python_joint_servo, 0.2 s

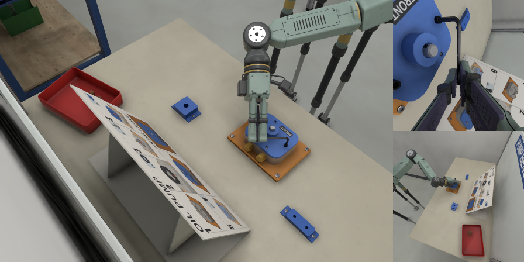R joints -76 108 97 113 -43 -79 -8, 792 317 92, 56 66 -49, 32 38 87, 4. Torso joints 617. Base. Camera 1191 578 766, -36 -45 -82, -78 63 -1
arm.servo_j([-1.327, 1.891, 1.685, 1.972, -0.745, -1.371, -0.146])
arm.gripper.move(0.004)
torso.move(0.617)
base.move(0.000, 0.000, 0.000)

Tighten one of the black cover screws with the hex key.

arm.servo_j([-1.438, 1.855, 1.635, 2.060, -0.721, -1.255, -0.036])
arm.gripper.move(0.000)
